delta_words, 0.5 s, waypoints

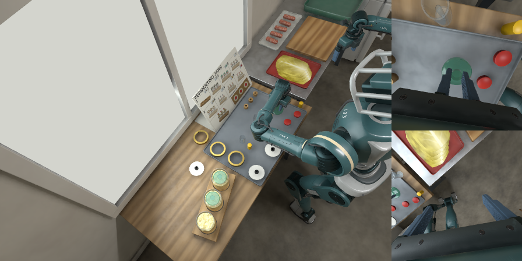R 595 1115 1004, 0 100 0, 88 0 47, 110. L 263 1343 855, -1 100 1, 76 1 -65, 23. Base. Camera 1400, -14 87 48, 99 16 0

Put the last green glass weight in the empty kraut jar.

R right 0 L left 71 up 53 near 174 tipaway 0 close 9 B500500500
